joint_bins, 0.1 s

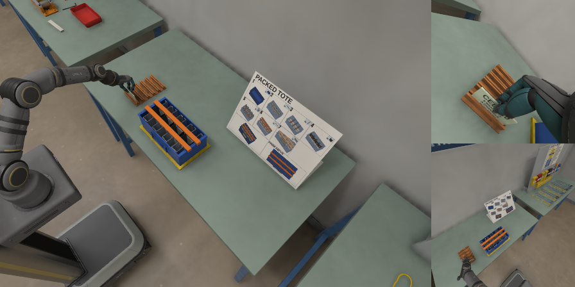R joints -34 51 -12 75 -21 24 47, 613 230 64, 1 0 -100, 100 -1 1, 0, tips 12 31 105, 18 43 106, 3 44 105. Torso joints 587. Base. Camera 308 -721 1031, 36 38 -85, 74 -68 0

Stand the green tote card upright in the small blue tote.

128 128 128 128 128 128 128 0 128 129 128 128 128 128 129 128 129 128 128 128 128
